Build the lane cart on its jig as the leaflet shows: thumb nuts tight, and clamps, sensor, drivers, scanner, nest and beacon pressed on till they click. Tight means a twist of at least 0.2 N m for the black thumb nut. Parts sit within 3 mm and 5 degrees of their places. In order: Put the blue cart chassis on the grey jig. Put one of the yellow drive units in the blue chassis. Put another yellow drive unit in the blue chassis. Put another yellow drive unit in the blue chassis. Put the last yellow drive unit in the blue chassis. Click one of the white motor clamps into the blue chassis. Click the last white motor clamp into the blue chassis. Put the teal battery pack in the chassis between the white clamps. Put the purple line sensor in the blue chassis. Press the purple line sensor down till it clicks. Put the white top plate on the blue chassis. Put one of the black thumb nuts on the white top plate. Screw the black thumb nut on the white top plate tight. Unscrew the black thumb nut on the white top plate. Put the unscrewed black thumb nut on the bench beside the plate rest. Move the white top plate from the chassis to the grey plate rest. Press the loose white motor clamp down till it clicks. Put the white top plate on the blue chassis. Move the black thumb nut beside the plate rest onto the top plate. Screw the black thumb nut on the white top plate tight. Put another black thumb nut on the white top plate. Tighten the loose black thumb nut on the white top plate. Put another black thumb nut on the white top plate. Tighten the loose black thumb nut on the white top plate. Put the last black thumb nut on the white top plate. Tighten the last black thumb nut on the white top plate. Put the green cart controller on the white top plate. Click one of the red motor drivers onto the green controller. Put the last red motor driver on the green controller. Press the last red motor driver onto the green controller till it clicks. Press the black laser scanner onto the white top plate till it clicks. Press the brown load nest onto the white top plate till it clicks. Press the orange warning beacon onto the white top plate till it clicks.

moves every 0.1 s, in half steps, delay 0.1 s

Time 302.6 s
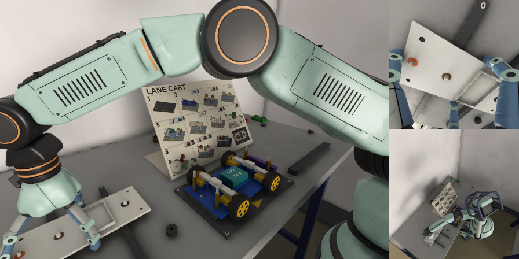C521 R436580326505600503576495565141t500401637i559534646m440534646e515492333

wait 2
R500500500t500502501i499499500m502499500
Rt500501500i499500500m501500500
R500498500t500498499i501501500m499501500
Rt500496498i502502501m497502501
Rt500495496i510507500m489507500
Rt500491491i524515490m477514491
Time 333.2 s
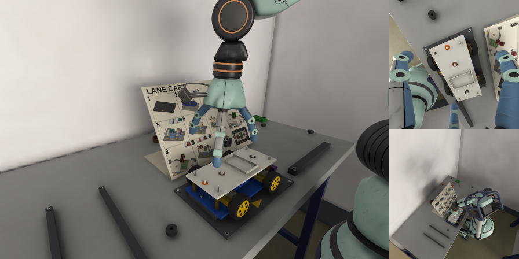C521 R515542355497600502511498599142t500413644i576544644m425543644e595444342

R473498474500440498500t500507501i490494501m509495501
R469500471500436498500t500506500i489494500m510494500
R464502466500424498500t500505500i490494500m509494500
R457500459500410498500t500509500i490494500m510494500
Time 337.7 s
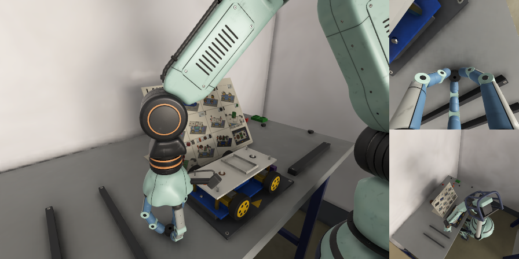C521 R488580330500600500452500412020t500483647i516509647m483510647e549457341

R500498500500496500500i486491492m514492493
R502476500500478500500
R506452501500458500500
R517438506500436500500
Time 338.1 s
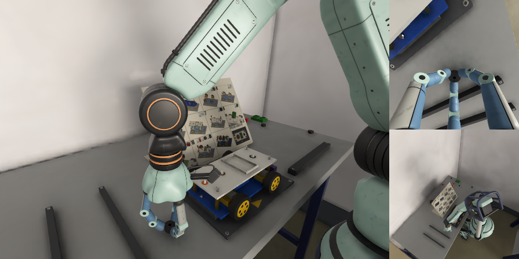C521 R488576330500600500462500407019t500484647i515509647m483509646e551456341

R527434509500422500500m514493493
R531448510500430500500
R531468510500446498500
R536476513500444498500
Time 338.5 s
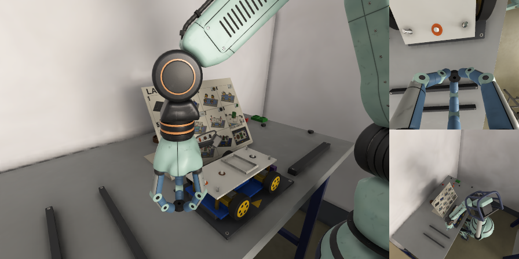C521 R494564332499600500513500401019t500484647i515509647m484509646e563451342

R543472517500434498500
R551468519500426498500
R551470519500424500500
R544474515500432500500
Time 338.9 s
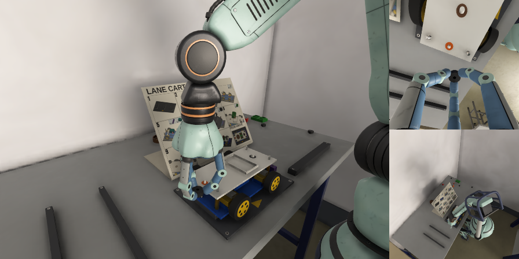C521 R503558336499600500559501419019t500484647i515509647m484509646e574447343

R536480513500444498500
R533484511500448498500
R531488510500446500500
R523498509500458498500
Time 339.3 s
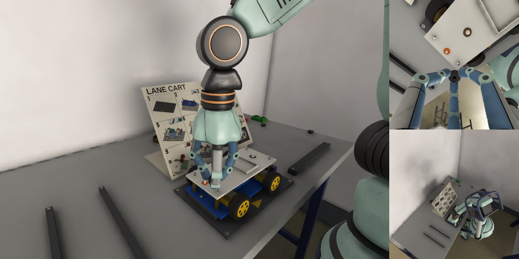C521 R512553339499600500588501453019t500484647i515509647m484509646e585445344

R511504504500476498500
R504506501500488498500
hold
hold
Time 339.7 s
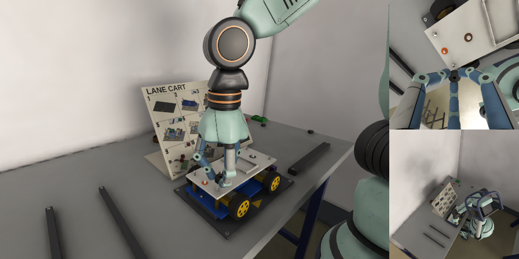C521 R514554339500600500595500469019t500484647i515509647m484509646e587445344

hold
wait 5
R500502502500496502500
R497506505500488502500
R497508505500484500500
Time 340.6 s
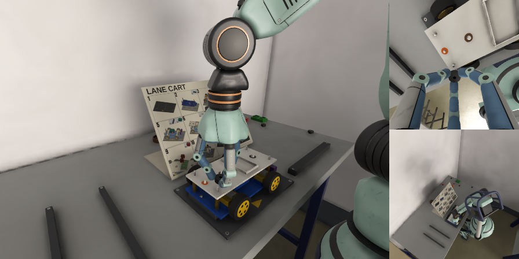C521 R514554340500600500595500470019t500484647i515509647m484509646e587445344

R496508507500484500500
R496508507500482500500
R496508507500482500500
R497506505500486500500
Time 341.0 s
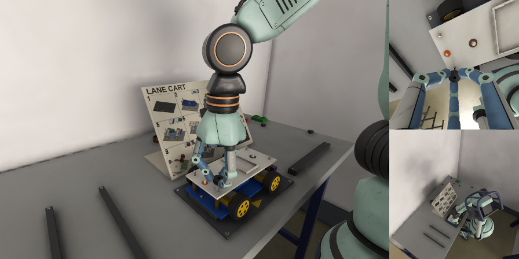C521 R513556341500600500598500482019t500484647i515509647m484509646e585445344

R500504502
R500506500
R500508500
R500510500
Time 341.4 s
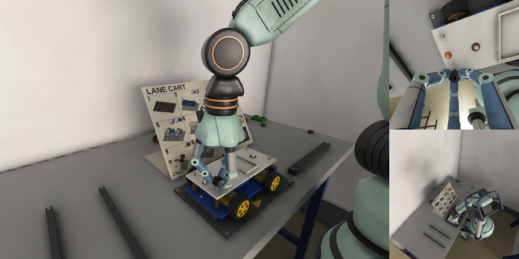C521 R513557342500600500599500488019t500484647i515509647m484509646e584445344

R500512500
R500512500
R500510500
R500506500
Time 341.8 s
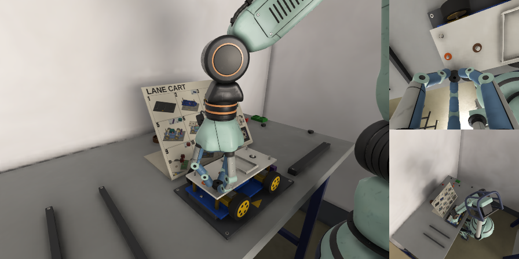C521 R513560342500600500599500488019t500484647i515509647m484509646e583445344

hold
hold
R500502500500546500500t500511495i486491492m516492491
R500502500500594500500t500512494i485490491
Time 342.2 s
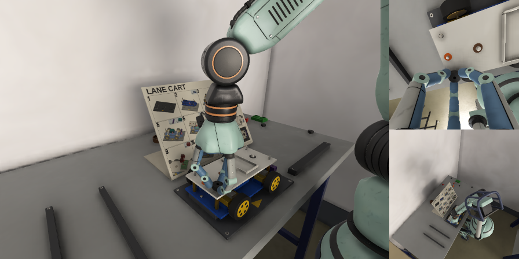C521 R513560342500600500599500484019t500484646i515509646m484509646e582445344

R502502500500612500500m516491491
R502502502500614500500i484491491
R502502502500614500500
R502502500500610500500
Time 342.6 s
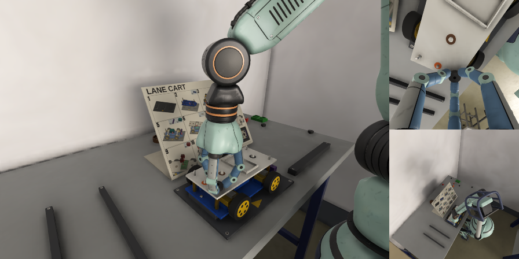C521 R513560342499600500555500417019t500484646i516508646m485510646e583445344

R502502500500614500500
R502502500500614500500
R502502500500612500500
R502502498498610500500i483492491m515489491
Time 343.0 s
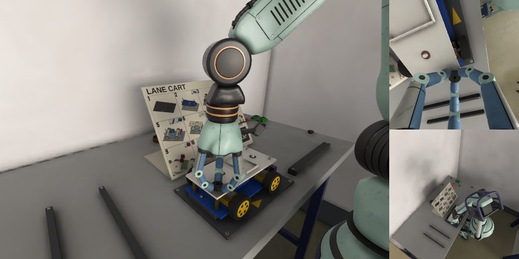C521 R513560342499600500473500404019t500484646i516508646m485510646e583445344

R500502498498612500500
R500502498500612500500
R500502498500612500500
R500502500500610500500
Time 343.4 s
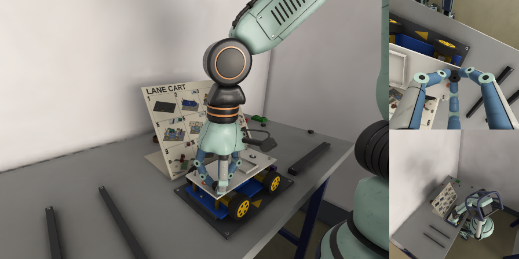C521 R514560341499600500410500457019t500484646i515509646m484509646e583445344

R500502500500610500500
R500502498500610500500
R498502500498612500500
R498502500498612500500
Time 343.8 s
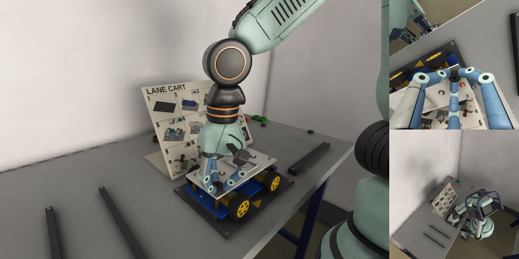C521 R514560341500600500408500538019t500484646i515509646m484509646e583445344

R498502500500610500500
R498502500500612500500
R500502500500612500500
R500502500500614500500
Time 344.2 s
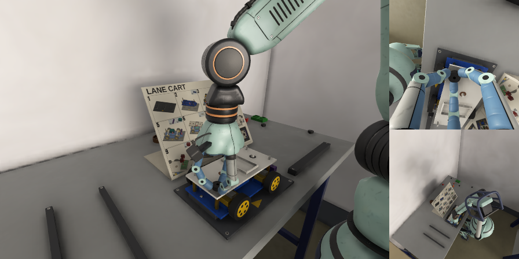C521 R513561341500600500477500597019t500484646i515509646m484509646e582445344

R498502500500612500500
R498502500500612500500
R500502502500612500500
R500502502500614500500
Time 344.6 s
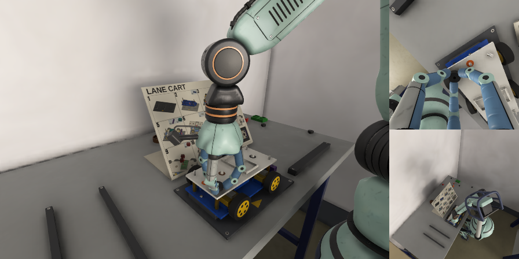C521 R513561341500600500549500587019t500484646i515509646m484509646e582446344

R500502500500612500500
R500502502500604500500
R500502500500566500500
hold
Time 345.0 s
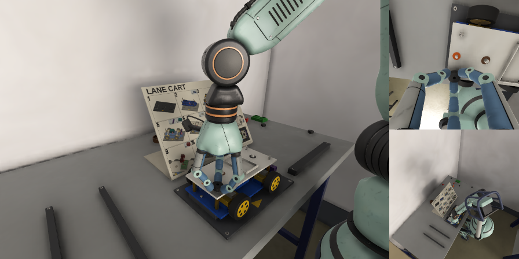C521 R513561342499600500596501527019t500484646i515509646m484509646e582446344

Ri485490491m516492491
hold
Rt500509496i488493494m512494494
R500502500500496500500t500503498i496498498m504498498
R500502500500492500500t500499500i501501500m499500500
R500502500500486500500t500497500i503502500m497501500
